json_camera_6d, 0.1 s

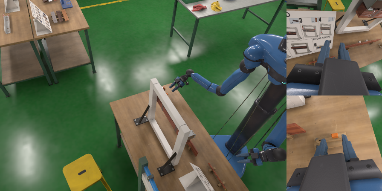R 274 -64 2056, -70 64 32, -40 -72 57, 40. L 601 397 1348, -85 26 47, 1 -87 49, 25. Base. Camera 2521, 3 -64 -77
{"right": {"position": [0.274, -0.064, 2.056], "rotation": [-0.591, -0.269, -0.760, -0.404, -0.717, 0.568], "gripper": 0.040}, "left": {"position": [0.601, 0.397, 1.348], "rotation": [-0.534, -0.423, -0.732, 0.010, -0.869, 0.494], "gripper": 0.025}, "base": [0.000, 0.000, 0.000]}

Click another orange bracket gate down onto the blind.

{"right": {"position": [0.266, -0.053, 2.063], "rotation": [-0.594, -0.274, -0.757, -0.400, -0.715, 0.573], "gripper": 0.040}, "left": {"position": [0.600, 0.397, 1.349], "rotation": [-0.534, -0.423, -0.732, 0.010, -0.869, 0.495], "gripper": 0.025}, "base": [0.000, 0.000, 0.000]}
